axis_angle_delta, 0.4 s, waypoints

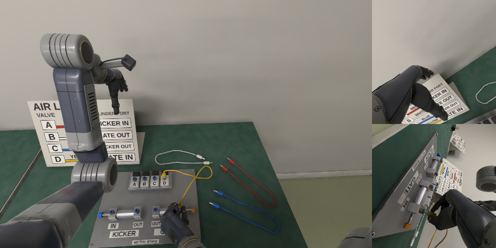R 286 11 83, 81 -24 -53, 29 96 1, 0, tips 17 36 124, 16 57 125, 7 44 65, -10 42 58, -22 41 53. L 560 194 343, 0 0 -100, -100 0 0, 96, tips 15 12 123, 21 -106 124, 4 -106 125, -13 -107 122, -28 -104 102. Base. Camera 112 -4 695, 68 -3 -74, -5 -100 0

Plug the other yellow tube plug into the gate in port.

right position: 0.0 -0.1 -0.2; rotation: 0.75 0.66 0.00 0.2; thumb: 0.1 1.4 -0.5; index: 0.2 -1.4 -0.5; middle: 0.0 0.0 -0.2; ring: 0.0 0.1 -0.1; little: 0.0 0.0 -0.1
left position: 0.0 0.0 0.0; rotation: 0.61 -0.77 -0.18 0.1
base: 0.0 0.0 0.0
